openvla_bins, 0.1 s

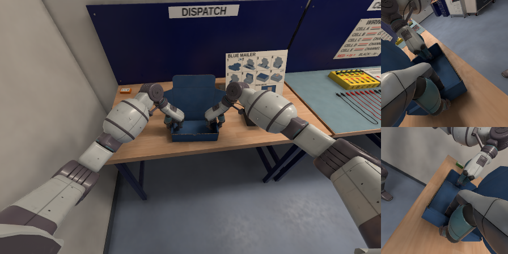R 135 4 871, 15 64 76, -99 11 10, 0, tips 22 41 152, 25 66 151, 9 56 74. L -92 10 865, -14 64 75, -99 -7 -13, 0, tips 21 -40 152, 26 -65 151, 9 -56 74. Base. Camera 695, 0 -66 -76

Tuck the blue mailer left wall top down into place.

128 127 128 128 127 129 0 127 126 129 128 128 128 128 128 127 128 127 127 128 128 128 0 128 130 129 128 127 128 128 128 127 128 128 128
